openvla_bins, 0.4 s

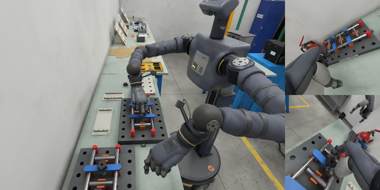R -3 85 824, -1 82 57, 28 55 -79, 28, tips 15 25 124, 23 68 125, 7 68 125, -10 42 56, -22 41 51. L 58 228 502, -1 82 57, 95 -16 25, 54, tips 15 0 124, 15 -94 126, 6 -43 74, -10 -40 66, -22 -39 59. Base. Camera 1504, 1 -82 -57

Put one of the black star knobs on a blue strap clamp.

128 133 131 128 128 128 34 128 128 128 128 128 128 128 128 128 128 128 128 128 128 128 128 128 128 128 128 128 144 128 128 128 128 128 128 128 128 128 128 128 128 128 128 128 128 128 128
